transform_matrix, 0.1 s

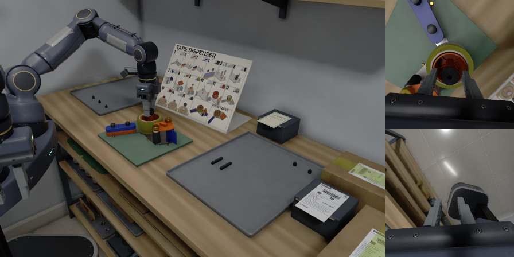R 336 -399 231, 0 0 -100, -94 -34 0, 30. L 501 245 98, 0 0 -100, 27 96 0, 47. Base. Camera 664 -846 607, 0 88 -47, 100 0 0
right matrix: 0.340 -0.940 0.003 0.336 -0.940 -0.340 0.000 -0.399 0.001 -0.003 -1.000 0.231; gripper: 0.030
left matrix: -0.964 0.267 -0.002 0.501 0.267 0.964 0.001 0.245 0.002 0.000 -1.000 0.098; gripper: 0.047
base: 0.000 0.000 0.000

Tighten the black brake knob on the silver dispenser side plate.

right matrix: 0.340 -0.940 0.003 0.336 -0.940 -0.340 0.000 -0.400 0.001 -0.003 -1.000 0.230
left matrix: -0.994 0.112 0.003 0.500 0.112 0.994 0.001 0.245 -0.003 0.001 -1.000 0.098
